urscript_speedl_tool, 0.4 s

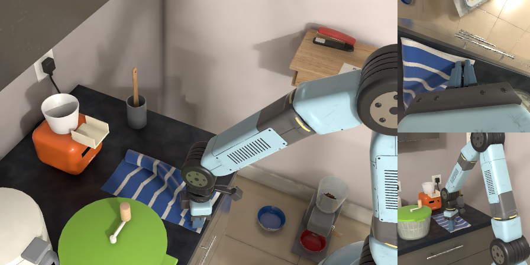R 52 1005 653, 0 100 0, 10 0 -99, 9. Camera 1024, 4 72 69, 100 -6 0

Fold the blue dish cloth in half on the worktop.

speedl(in_tool([-0.003, -0.003, -0.016, 0.00, 0.00, 0.00]), a=5)
rq_move(196)
